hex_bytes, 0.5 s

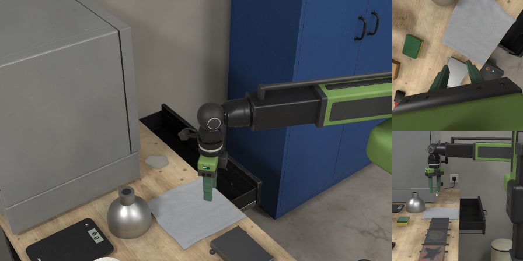R 36 1021 1098, 0 100 -1, 23 1 97, 45. Camera 2121, 0 59 80, 100 0 0

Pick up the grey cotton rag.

B1CCDE8058128041E3973
